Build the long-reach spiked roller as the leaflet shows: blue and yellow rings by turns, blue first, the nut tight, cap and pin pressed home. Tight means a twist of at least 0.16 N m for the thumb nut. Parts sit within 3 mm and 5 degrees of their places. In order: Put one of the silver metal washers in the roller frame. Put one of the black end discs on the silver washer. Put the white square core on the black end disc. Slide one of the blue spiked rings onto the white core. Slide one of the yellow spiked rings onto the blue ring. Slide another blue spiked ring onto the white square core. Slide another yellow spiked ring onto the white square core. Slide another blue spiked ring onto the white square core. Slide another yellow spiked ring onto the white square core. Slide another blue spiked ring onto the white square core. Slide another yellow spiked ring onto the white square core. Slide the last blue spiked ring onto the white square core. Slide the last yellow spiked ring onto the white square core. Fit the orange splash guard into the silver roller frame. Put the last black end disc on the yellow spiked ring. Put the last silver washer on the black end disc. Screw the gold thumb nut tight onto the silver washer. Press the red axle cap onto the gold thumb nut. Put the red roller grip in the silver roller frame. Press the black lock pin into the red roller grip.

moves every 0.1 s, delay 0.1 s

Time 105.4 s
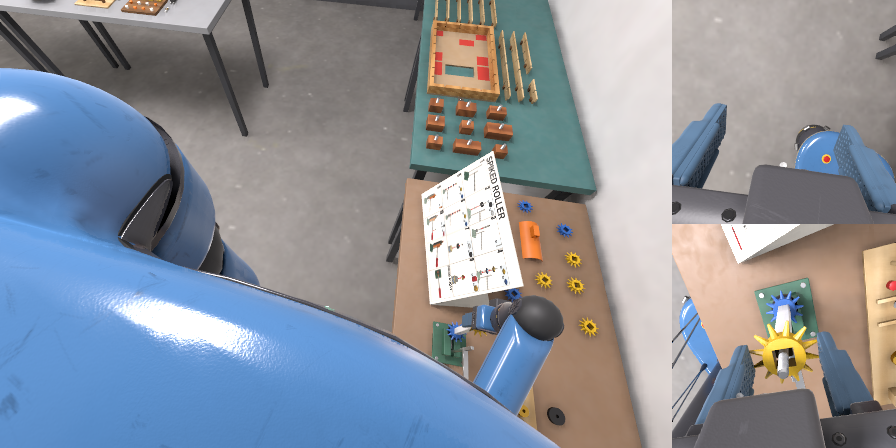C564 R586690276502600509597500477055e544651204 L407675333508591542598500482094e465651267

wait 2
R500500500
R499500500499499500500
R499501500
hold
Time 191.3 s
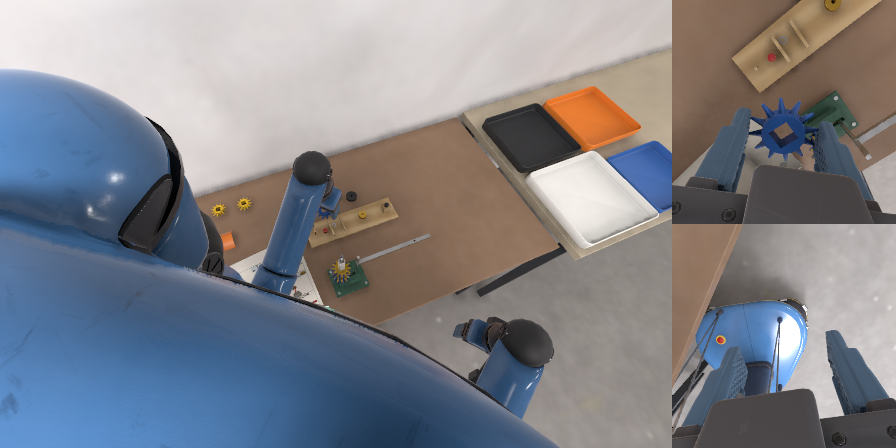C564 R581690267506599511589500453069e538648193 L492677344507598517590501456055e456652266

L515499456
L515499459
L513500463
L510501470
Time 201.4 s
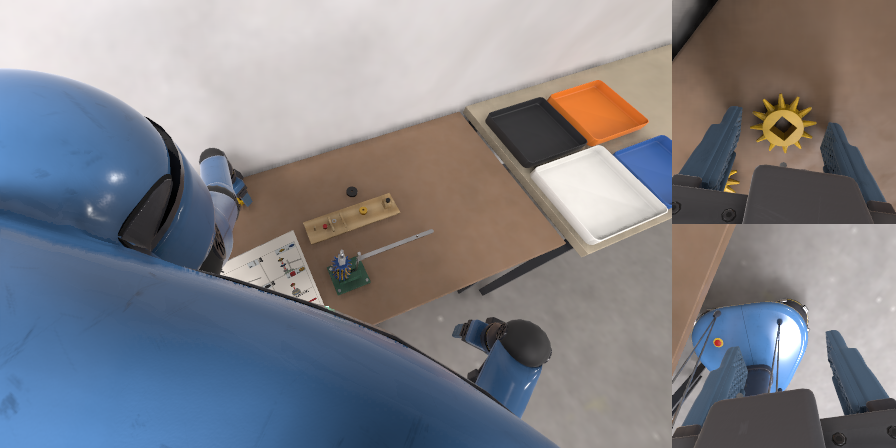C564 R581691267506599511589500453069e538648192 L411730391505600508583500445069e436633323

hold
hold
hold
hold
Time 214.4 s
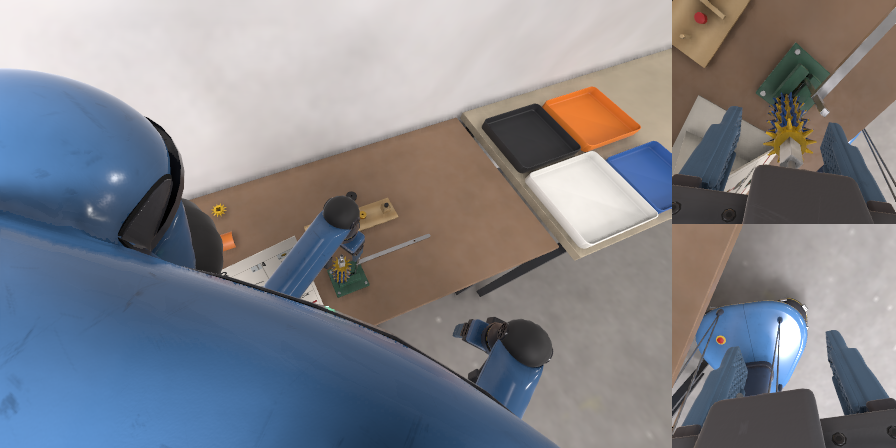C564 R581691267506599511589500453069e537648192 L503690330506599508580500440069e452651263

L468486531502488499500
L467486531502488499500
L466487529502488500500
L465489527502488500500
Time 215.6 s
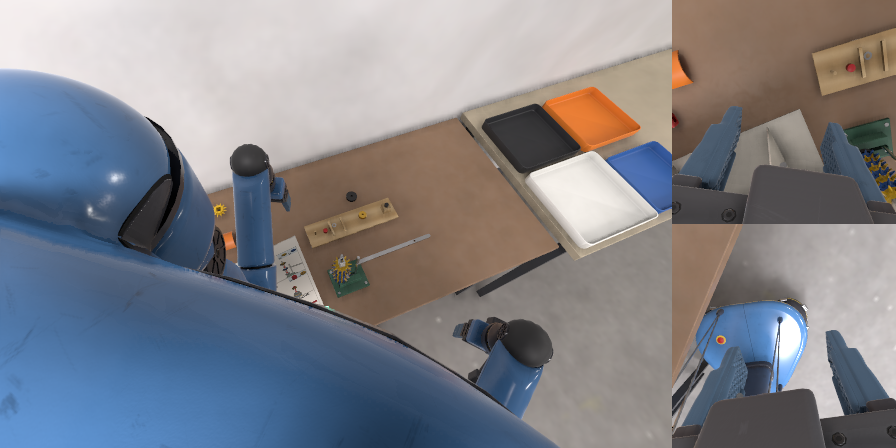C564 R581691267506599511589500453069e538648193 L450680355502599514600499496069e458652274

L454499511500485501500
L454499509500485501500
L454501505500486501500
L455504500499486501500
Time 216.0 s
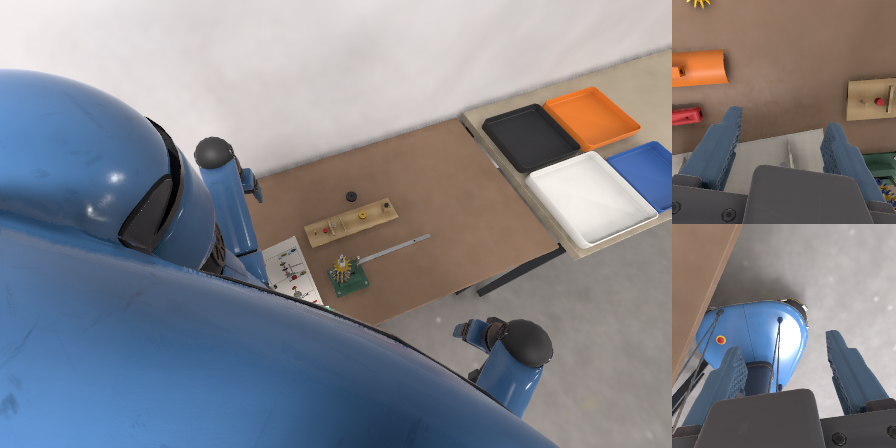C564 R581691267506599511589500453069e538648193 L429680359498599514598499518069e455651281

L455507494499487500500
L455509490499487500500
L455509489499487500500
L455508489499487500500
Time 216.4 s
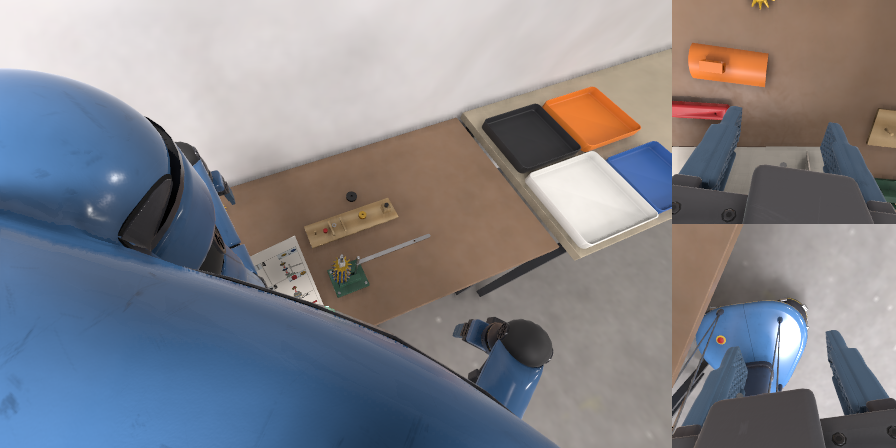C564 R581691267506599511589500453069e538648193 L409683355497599512593499537069e451650284

L456509489498487500500
L456509489498487500500
L456509488499487500500
L457510488499487501500
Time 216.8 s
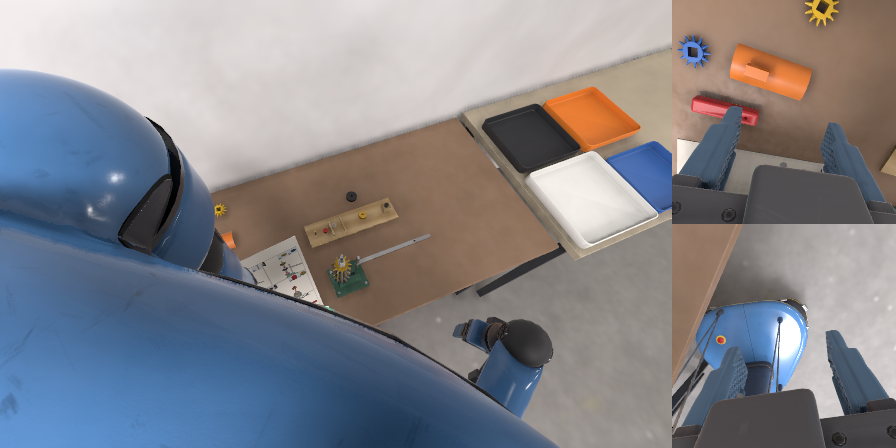C564 R581691267506599511589500453069e538648192 L389687350496600509583499555069e444649287

L460513488499488501500
L465519488499490500500
L472528488499493500500
L479536488499495500500
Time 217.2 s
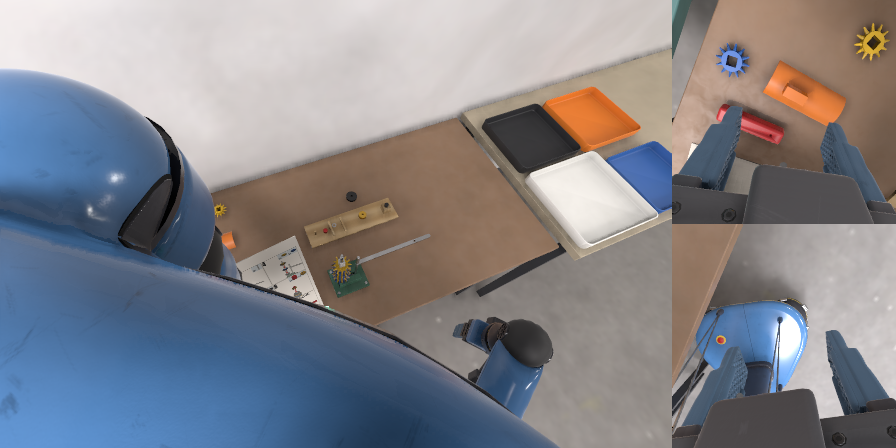C564 R581691267506599511589500453069e538648193 L374696345495600507574499567069e437647290

L482540489499496500500
L482541489500496501500
L482541488500496501500
L483541488500497500500
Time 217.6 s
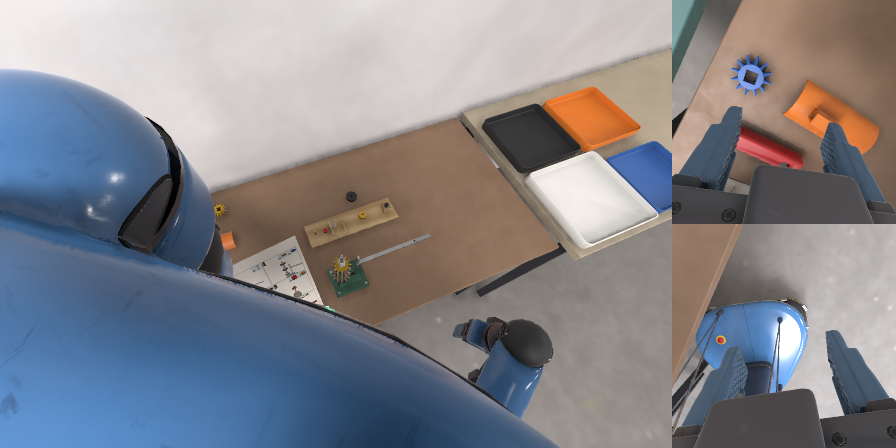C564 R581691267506599511589500453069e538648193 L365714339495600505569500572069e432646290

L483540488500497500500
L484540490499496500500
L489538493
L494535496500499501500
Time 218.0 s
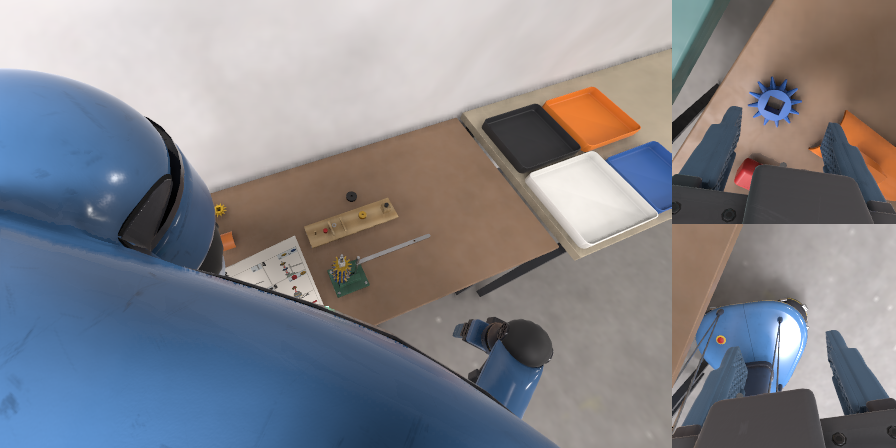C564 R581691267506599511589500453069e538648193 L358732335496600504566500575069e423641294

L498526498
L500515499
L501509500
L501506500
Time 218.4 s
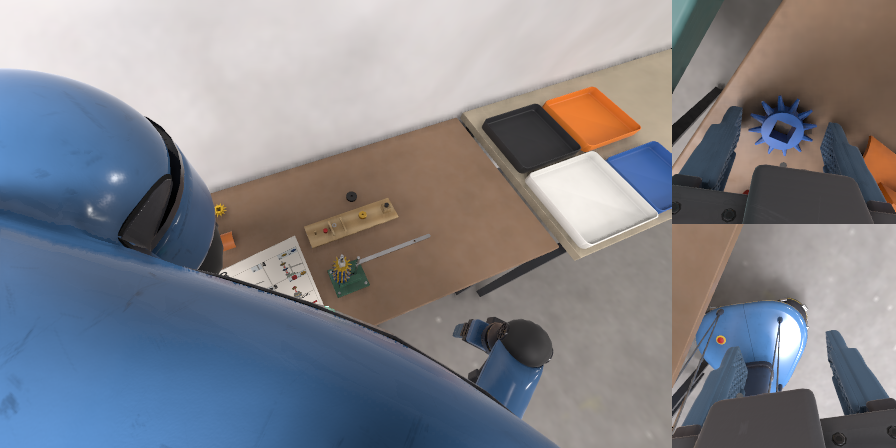C564 R581691267506599511589500453069e538648193 L358741334495600504566500575069e417637297

hold
L500501500
hold
hold
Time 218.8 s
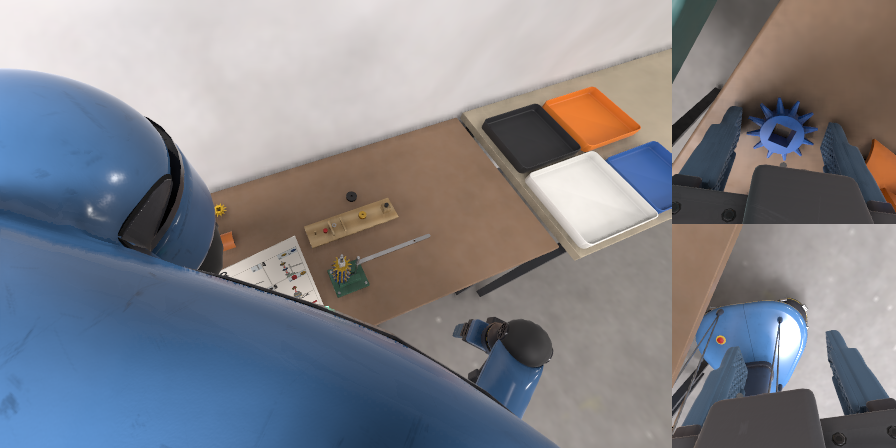C564 R581691267506599511589500453069e538648193 L358742334495600504566500575069e416637297

L500499500500500500494
hold
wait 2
L500500499500500500494
hold
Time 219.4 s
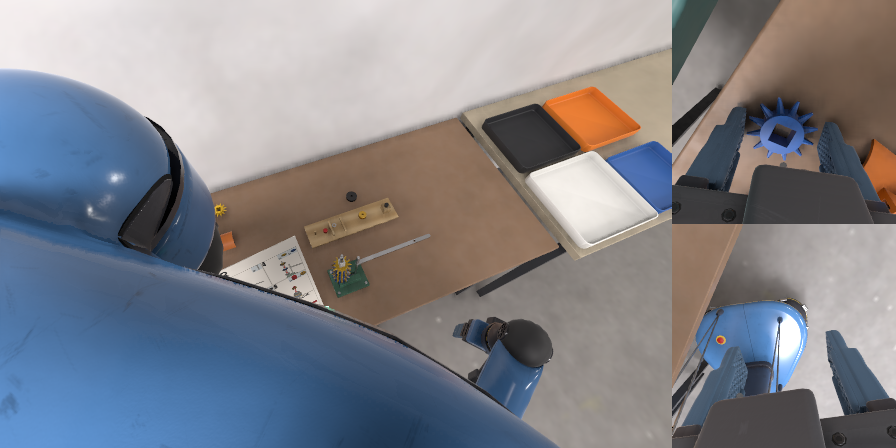C564 R581691267506599511589500453069e538648193 L358741334495600504566500575058e416637297

L500500500500500500494
hold
hold
hold
L500487500500500500494
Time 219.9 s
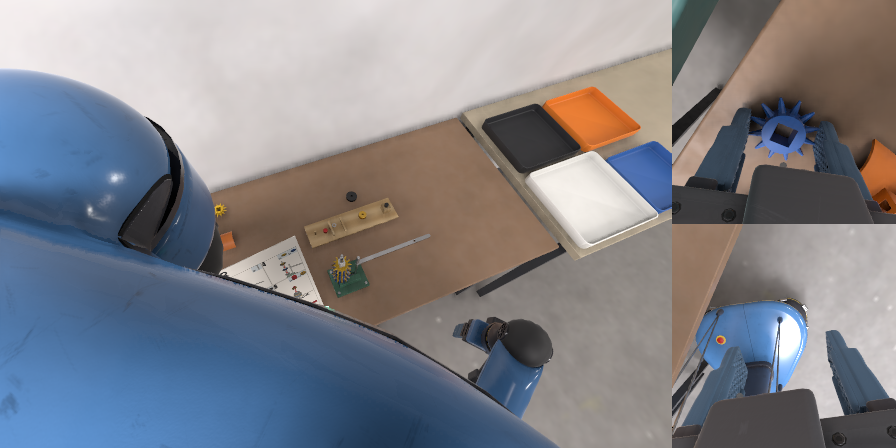C564 R581691267506599511589500453069e538648193 L358741334495600504566500575055e416637297

L500473500
L503462500
L506455502500501500500
L513455507500504500500
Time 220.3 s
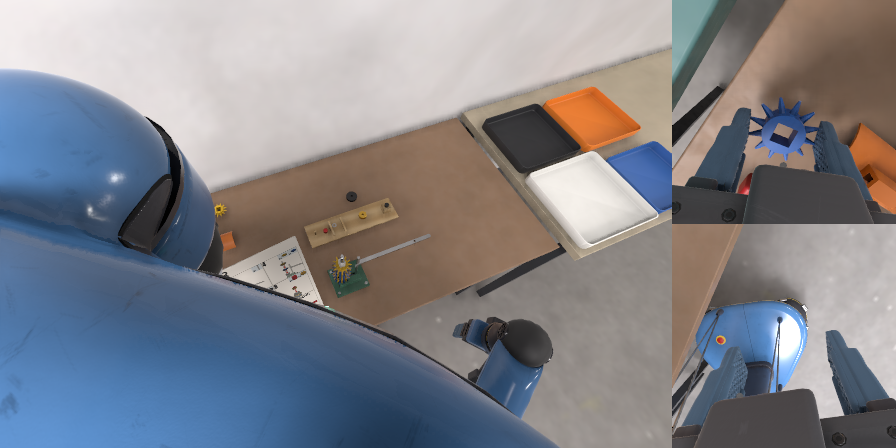C564 R581691267506599511589500453069e538648193 L359729334495600505566500575055e427643291

L519458513500507500500
L523460516500508500500
L525460517501509500500
L526461517501509500500
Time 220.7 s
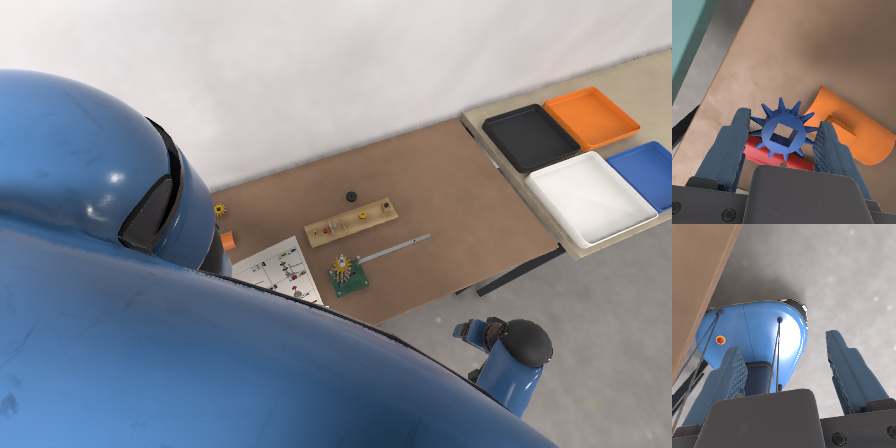C564 R581691267506599511589500453069e538648193 L367710340494600506573501568055e435647289

L528462517500509500500
L533469516500511499500
L538476515501513499500
L543482514501515500500
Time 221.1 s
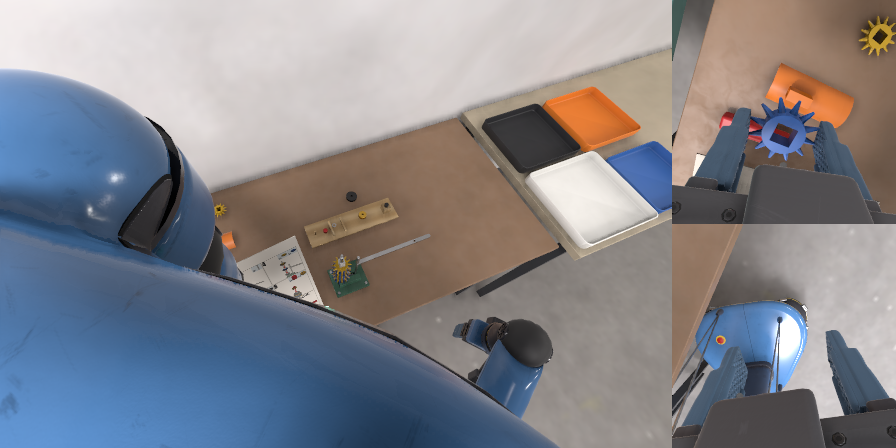C564 R581691267506599511589500453069e538648193 L380695348495600508583500556055e442648288

L546485514501516500500
L547487514502516500500
L548487513502516500500
L548487513501517500500
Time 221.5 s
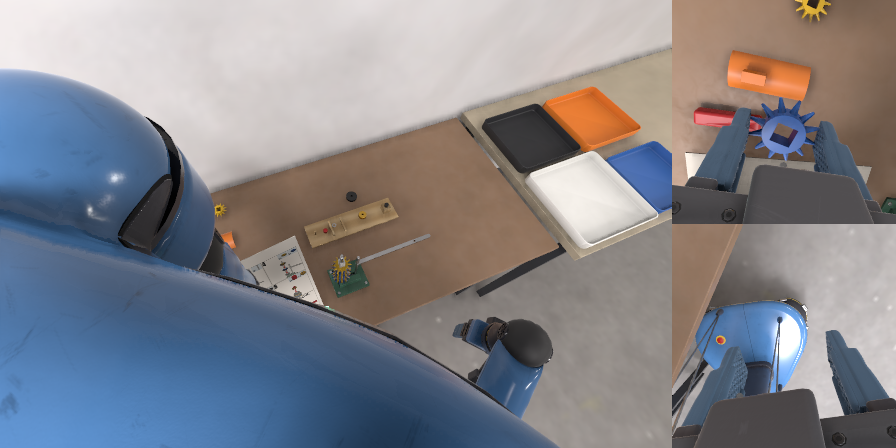C564 R581691267506599511589500453069e538648193 L401688354496599511594500534055e449650284

L547487513501517500500
L547487513501516499500
L547488512501516499500
L543491508501517499500
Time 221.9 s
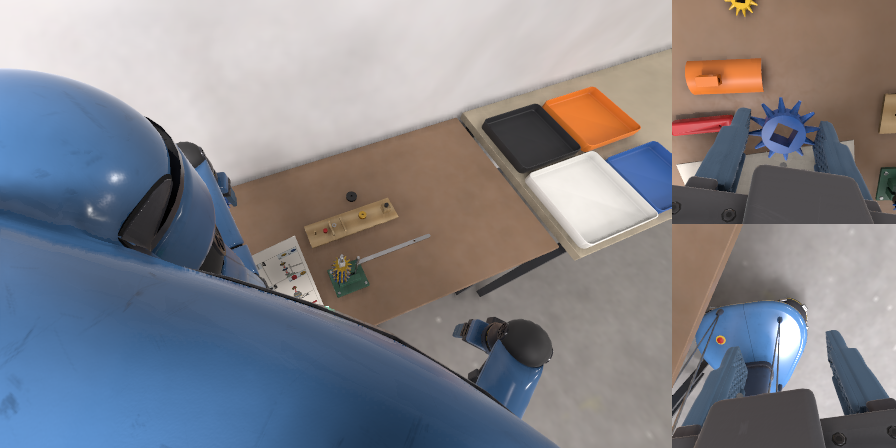C564 R581691267506599511589500453069e538648193 L422682359498599513600500510055e454651283

L540494503501517499500
L537497499501517499500
L536498496501517499500
L536499495501517499500
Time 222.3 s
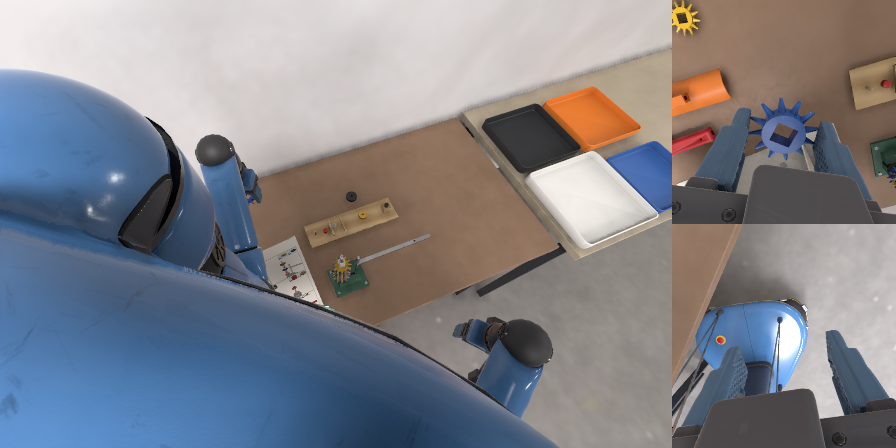C564 R581691267506599511589500453069e538648192 L439680360502599514599500484055e457651279

L535499495500517499500
L534498495500517499500
L532499494500515500500
L520499497501509500500
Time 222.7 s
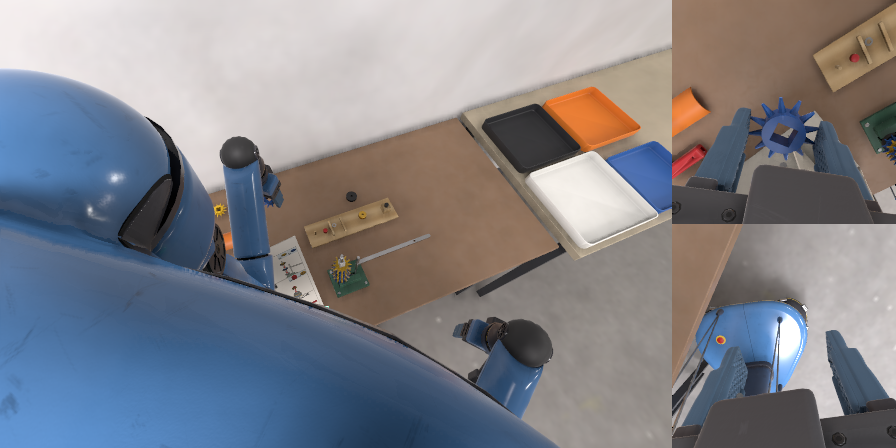C564 R581691267506599511589500453069e538648193 L455679358507599514591500459055e458652276

hold
L500500500
hold
L502500499499501500500
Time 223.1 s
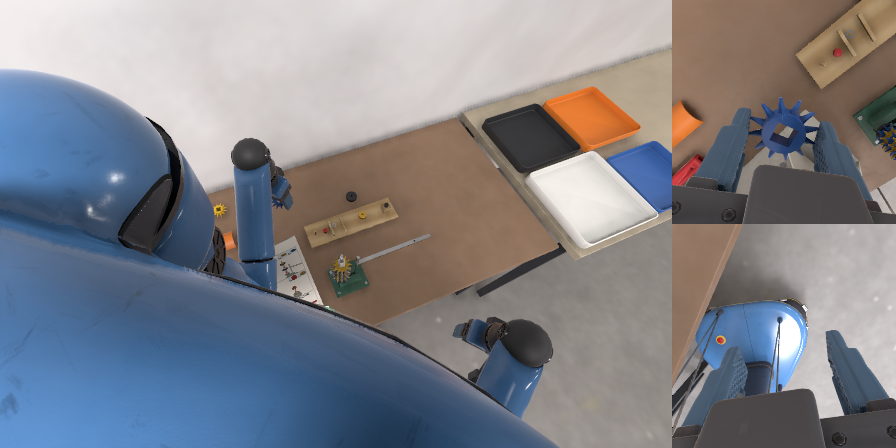C564 R581691267506599511589500453069e538648193 L458679358507599514589500454055e458652276

L515499498500508500500
L529499496501514499500
L535498495500516499500
L536497494500517499500
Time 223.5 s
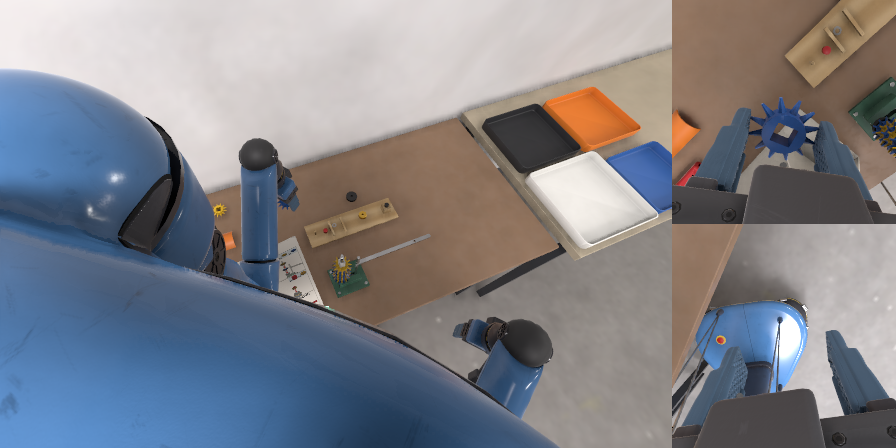C564 R581691267506599511589500453069e538648192 L467679356510599513581500442055e459652275

L536498494501517499500
L535498493501517499500
L533498490500515500500
L530498484500513500500
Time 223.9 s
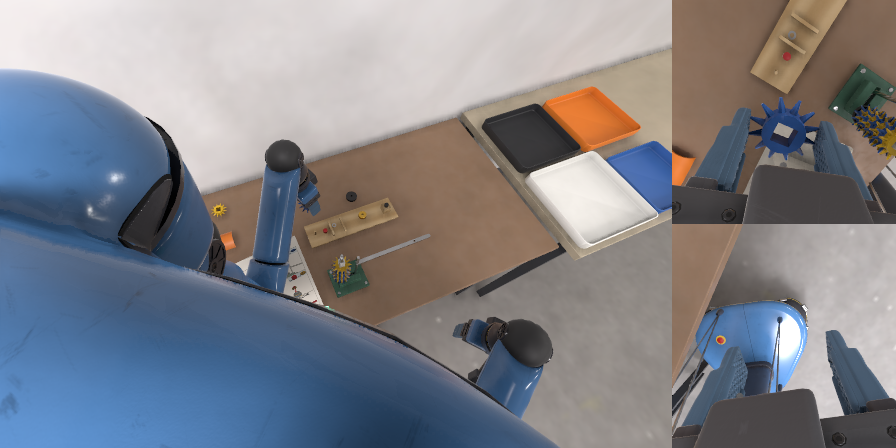C564 R581691267506599511589500453069e538648193 L483678353513599511564500423055e460652275

L525498472500508499500
L521499461
L518499455
L517500453
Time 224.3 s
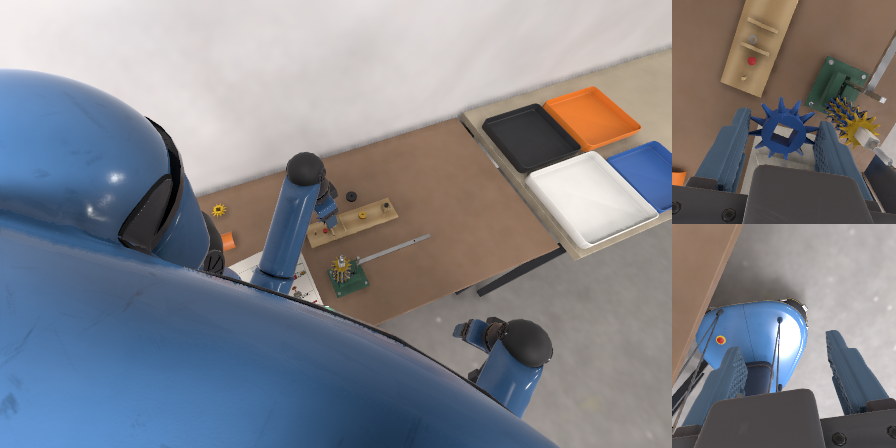C564 R581691267506599511589500453069e538648192 L493678340514599510556500417055e456651264

L516501457
L514501463
L511501471
L508502479
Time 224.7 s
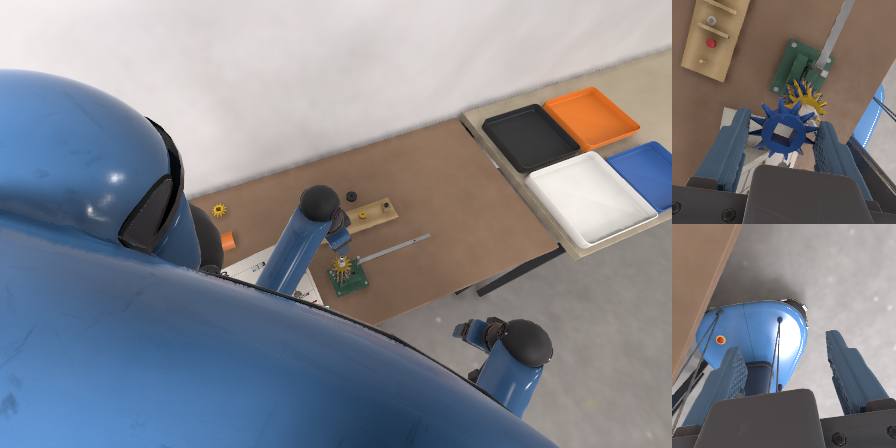C564 R581691267506599511589500453069e538648193 L500678322514599510556500417055e447650256

L504503489
L501504497
L500505500499500501500
L500507500
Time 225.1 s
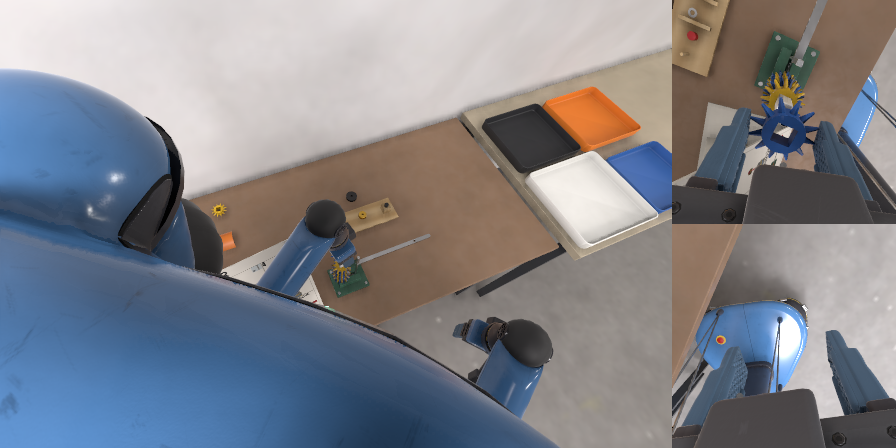C564 R581691267506599511589500453069e538648193 L502679318514599509556500417055e445649255

L500511500499500502500
L500514500498500504500
L500516500497500504500
L500516500497500504500
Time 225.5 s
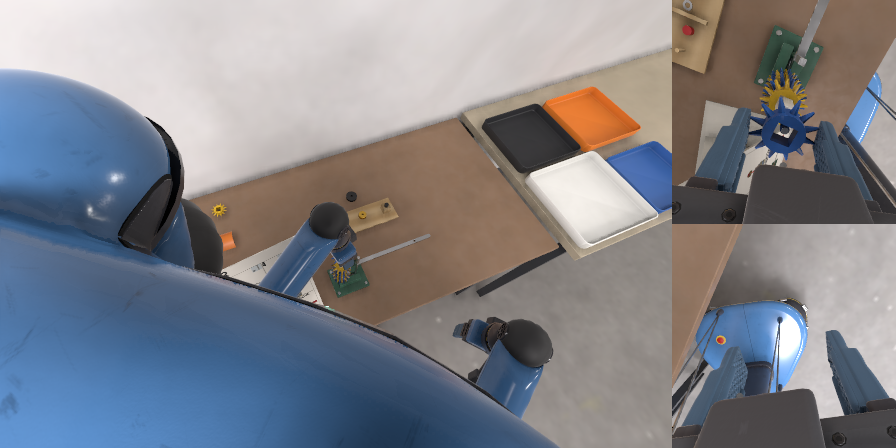C564 R581691267506599511589500453069e538648193 L502685318510599507556500417055e446650257

L500513500498500503500
L500509499499500502500
L500505500
L500503500
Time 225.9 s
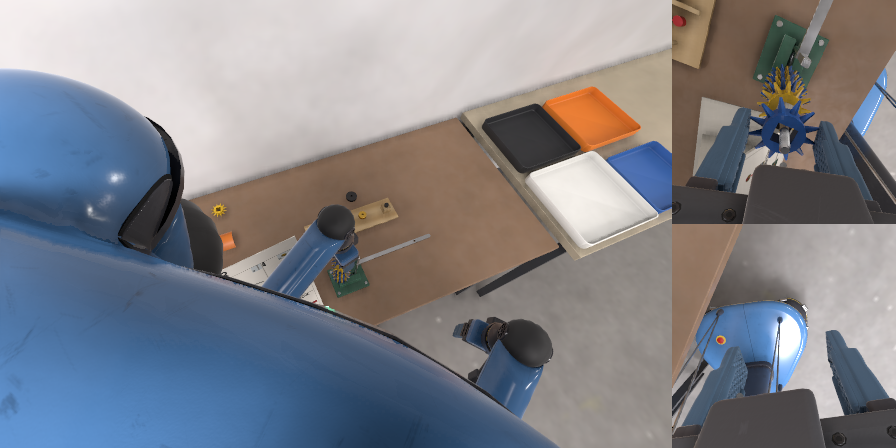C564 R581691267506599511589500453069e538648192 L502690317506600504556500417055e446650257

hold
L500500500
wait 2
L500500500
L500501499
hold
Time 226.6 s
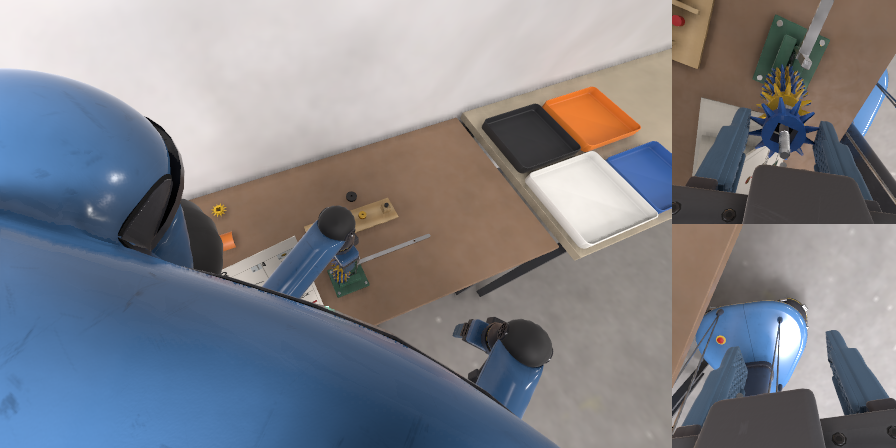C564 R581691267506599511589500453069e538648193 L502691318506600504556500417055e446650257

L500501500
L500502500
hold
L500501500
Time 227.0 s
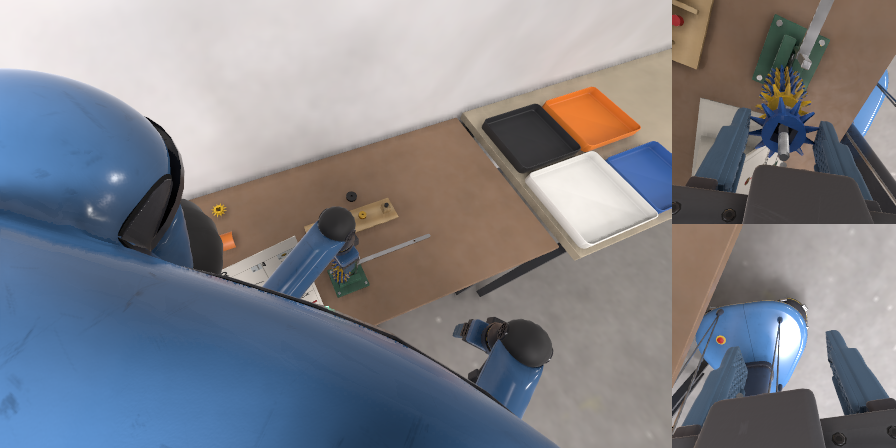C564 R581691267506599511589500453069e538648193 L502692317506600504556500417055e446650257

L500502500
L500503500
L500503500
L500504500
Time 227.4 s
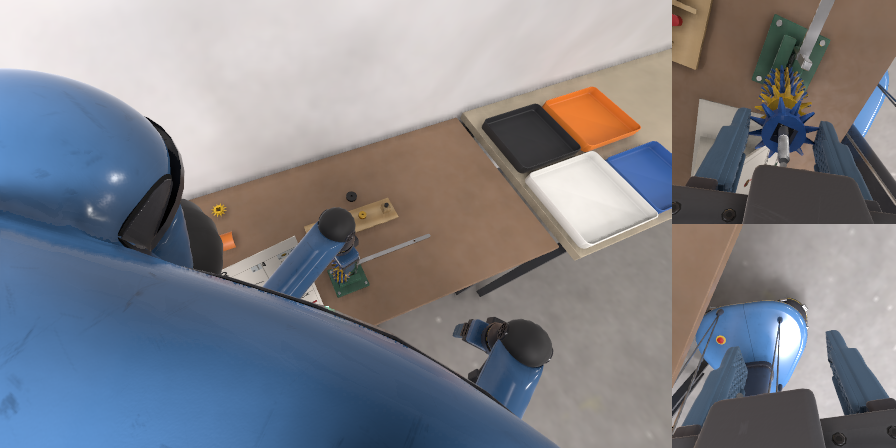C564 R581691267506599511589500453069e538648193 L502693318506600504556500417055e446650257

L500505500
L500505500
L500505500
L500506500
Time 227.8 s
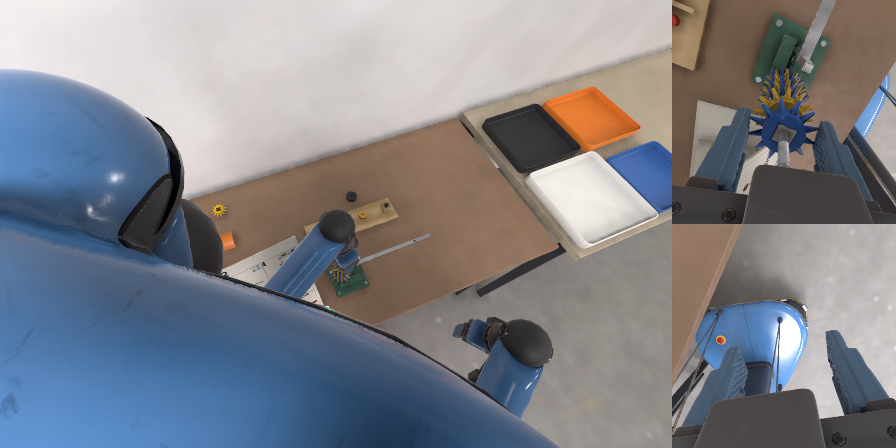C564 R581691267506599511589500453069e538648193 L502695318506600504556500417055e446650257

L500506500
L500505500
L500504500
L500503500
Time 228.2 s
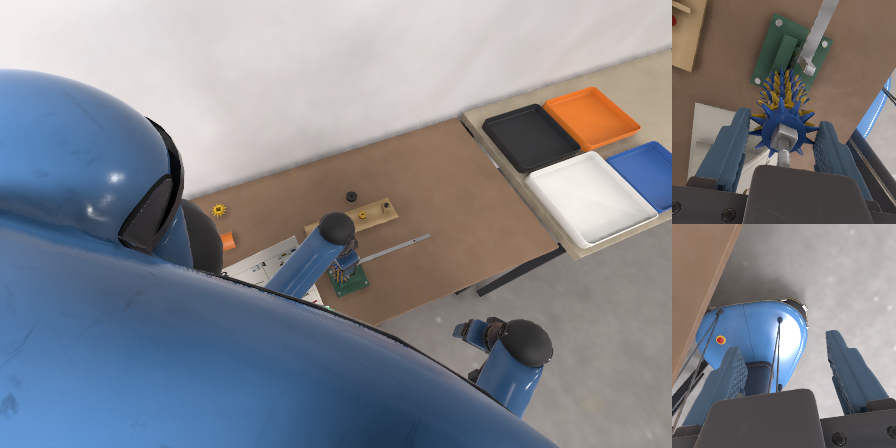C564 R581691267506599511589500453069e538648193 L502698318506600504556500417055e446650257

hold
hold
hold
L500500500500500500514
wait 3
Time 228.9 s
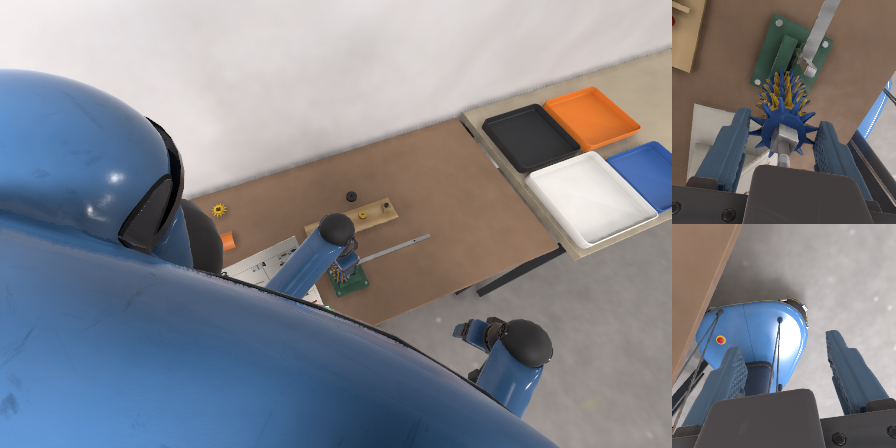C564 R581691267506599511589500453069e538648193 L502698318506600504556500417055e446650257

hold
hold
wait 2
L507492505
L514485511
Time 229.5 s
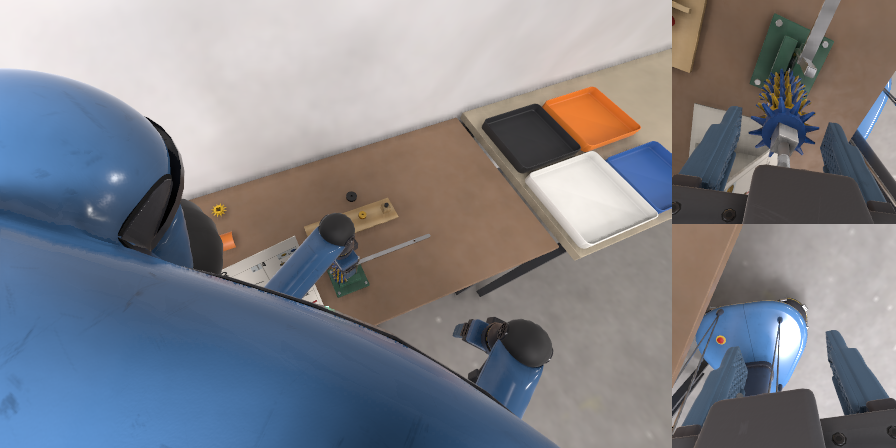C564 R581691267506599511589500453069e538648193 L502698318506600504556500417069e447650258

L514482519500497500500
L509482526500494499500
L498485534501491499500
L487490539502488499500
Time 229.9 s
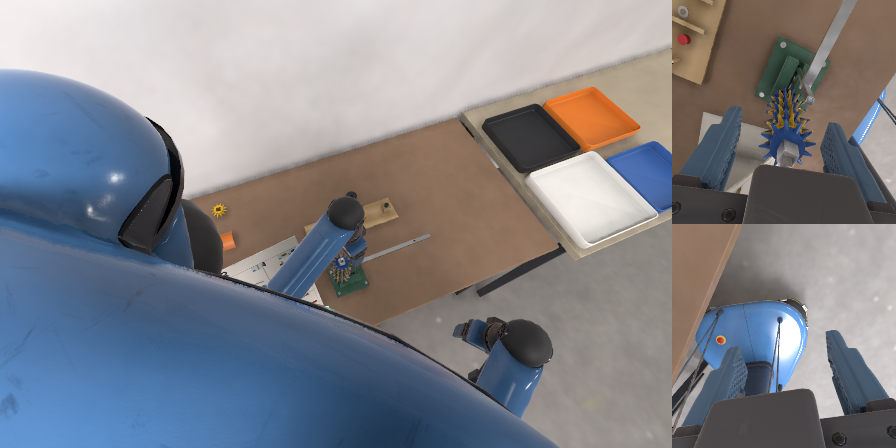C564 R581691267506599511589500453069e537648193 L507690328507600505561500421069e455651266

L482492540502487498500
L481492539502487498500
L480493539502486499500
L479494539502486499500
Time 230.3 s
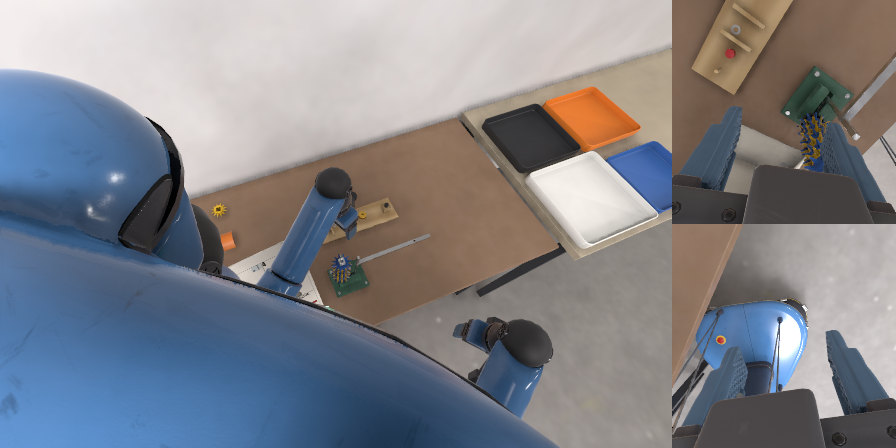C564 R581691267506599511589500453069e538648193 L499686345508599508576500435069e460652274

L475496533502486499500
L468498526501485500500
L463500520501485500500
L460500518501485500500
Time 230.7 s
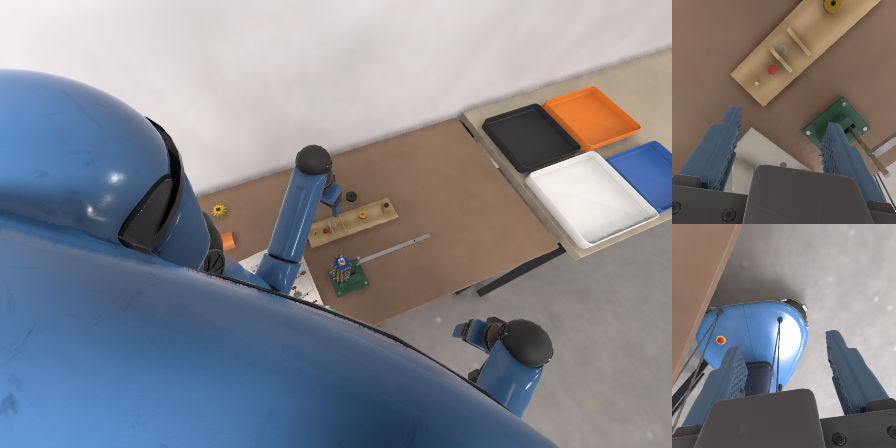C564 R581691267506599511589500453069e537648192 L486685359507599511588499453069e461651279

L459501516500485501500
L459501516500485501500
L459502517500485501500
L459502517500484501500
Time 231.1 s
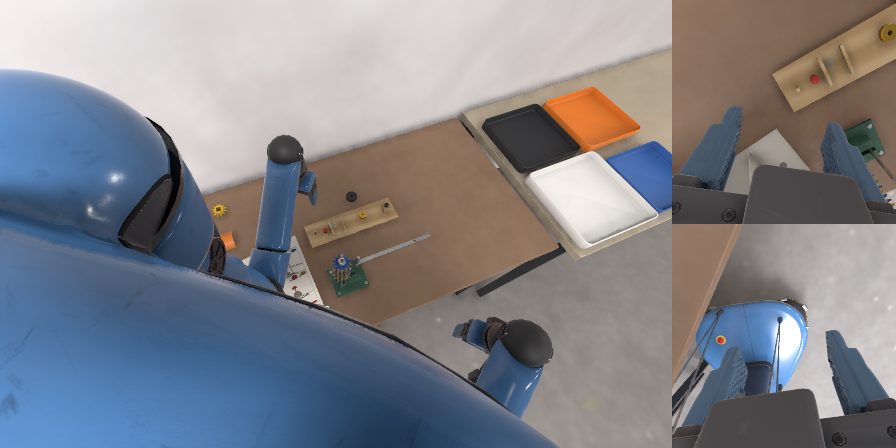C564 R581691267506599511589500453069e538648193 L468686366504599513597499475069e459651284

L458502517500484501500
L458501517500485500500
L459502516499485500500
L460503515499485501500
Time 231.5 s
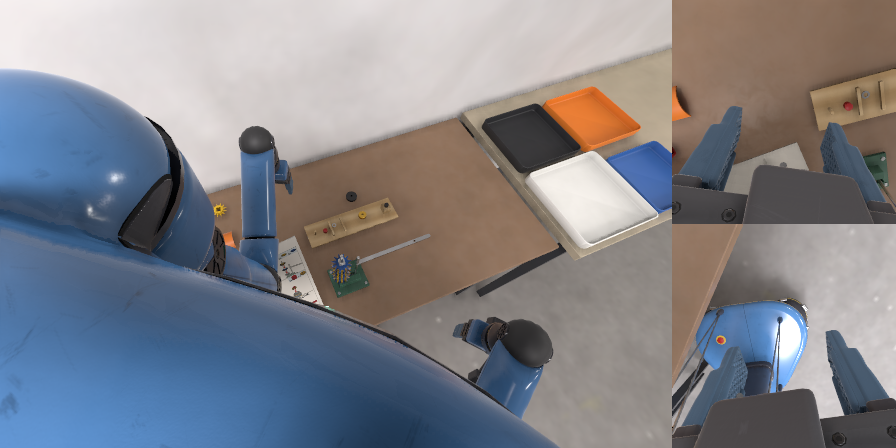C564 R581691267506599511589500453069e538648193 L450687374501599513600499499069e456649291

L460508513500485501500
L459513510500485501500
L459516506499486500500
L460516505499486500500
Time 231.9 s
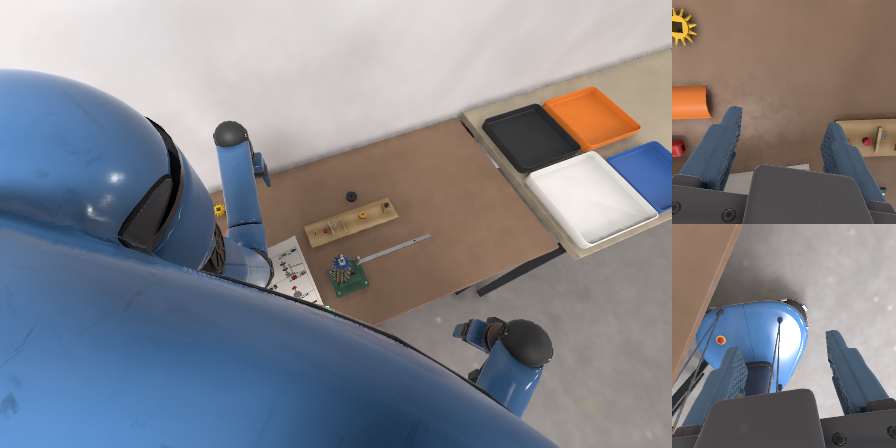C564 R581691267506599511589500453069e538648192 L431691379498599511598500522069e451647297

L460518505500485500500
L460519506500485500500
L460518506499486500500
L461518505499486501500
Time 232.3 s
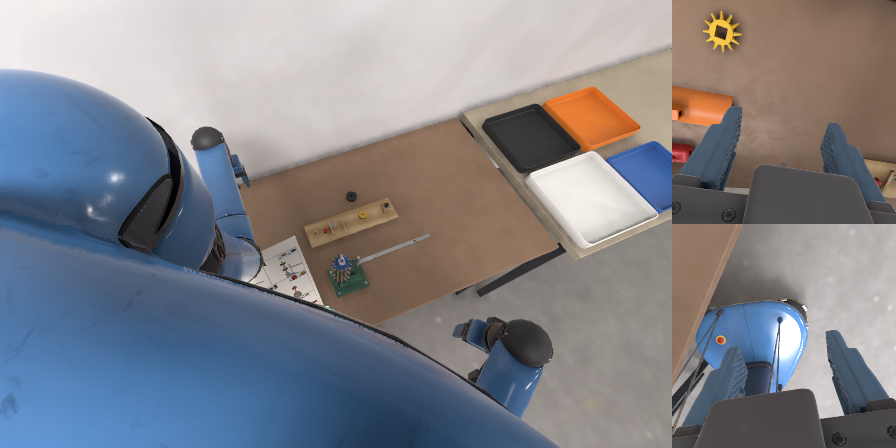C564 R581691267506599511589500453069e538648193 L413699381496600509590499543069e445644304

L462520504500486501500
L463522504500486500500
L467526503500488500500
L473530503500491501500
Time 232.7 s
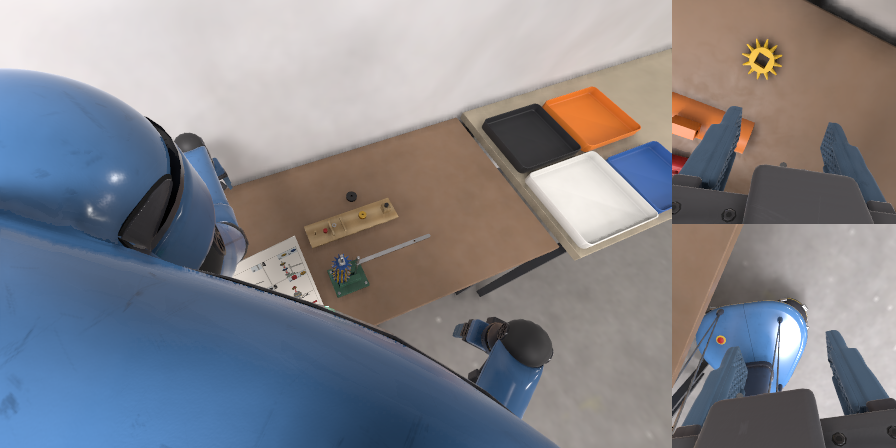C564 R581691267506599511589500453069e538648193 L396709383495600507579500561069e436639311

L480532502500493501500
L486530501500495500500
L493525500
L499518500
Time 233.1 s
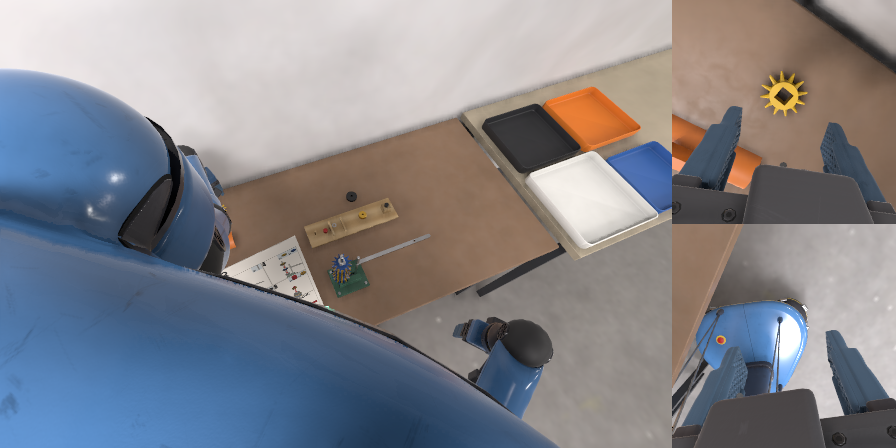C564 R581691267506599511589500453069e538648192 L388723384494600506573500569069e429633318

L501510500
hold
hold
hold
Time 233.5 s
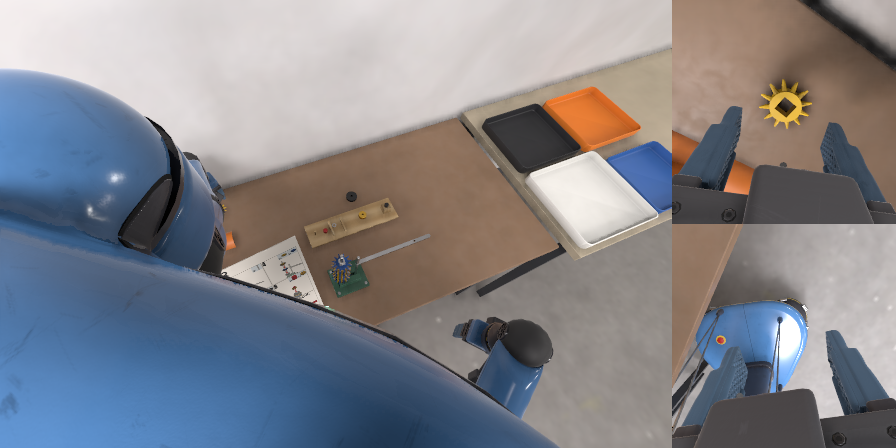C564 R581691267506599511589500453069e538648193 L388727384494600506573500569069e429631320

R500505500e500505500 L500505500e501506499
R500513500e500513500 L500513500e501514499
R500520500e500519500 L500520500e500519500
R500523500e500521499 L500523500e499519502
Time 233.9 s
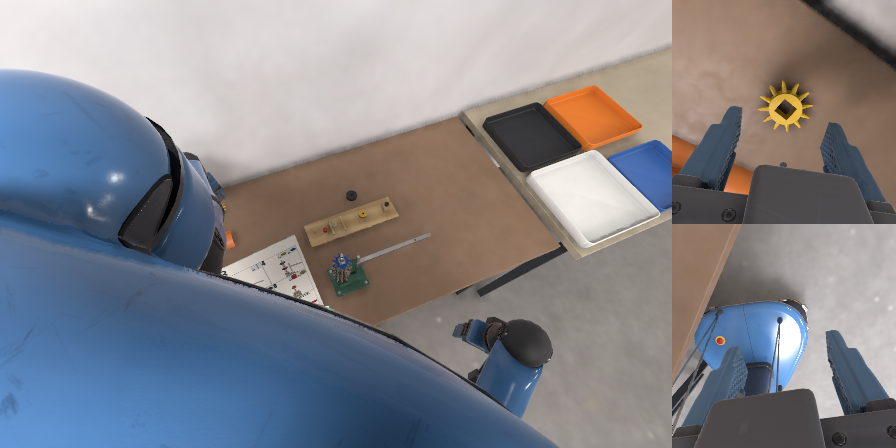C564 R581691267506599511589500453069e538649193 L388727384494600506573500568069e429632320

R500523500e500520499 L500523500e499519502
R500520500e500520500 L499520501e500520500
R500513500e500518501 L500513500e503522496
hold
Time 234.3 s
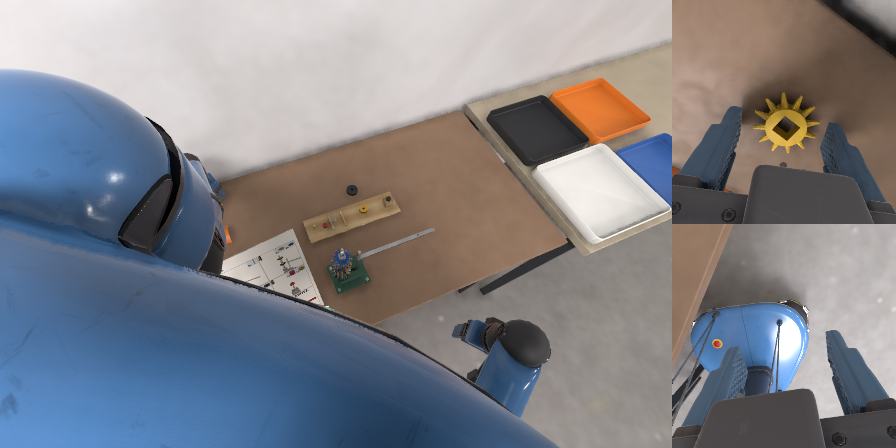C564 R581691267506599511589500453069e538648192 L388727384494600506573500568069e429632320

hold
hold
hold
hold
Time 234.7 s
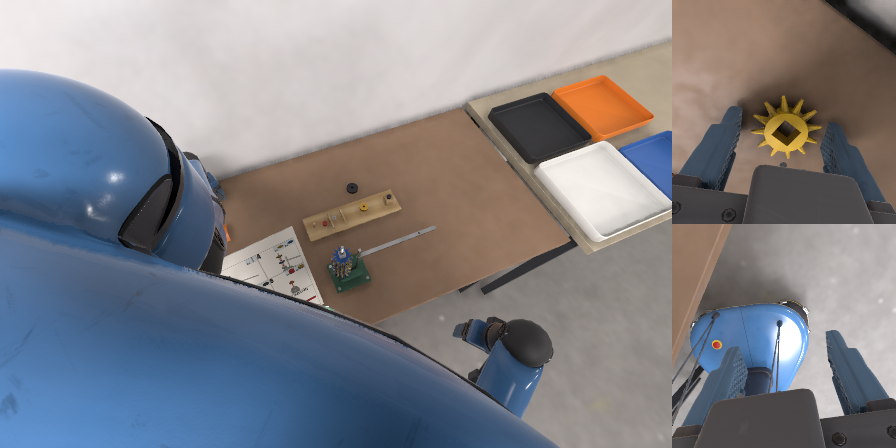C564 R581691267506599511589500453069e538648193 L388727384494600506573500568069e429632320

L499500500500500500494
hold
L500500500
L500500500500500500494
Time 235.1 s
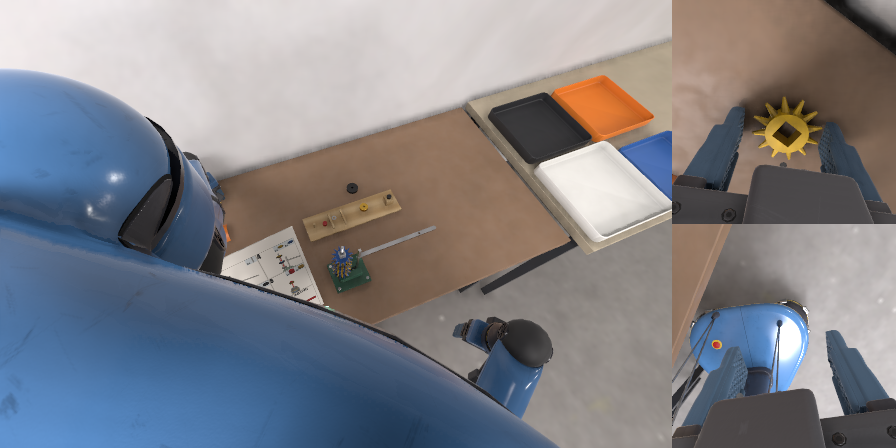C564 R581691267506599511589500453069e538648193 L388727384494600506573500568063e429631320

hold
L500500500500500500494
hold
L500500500500500500494
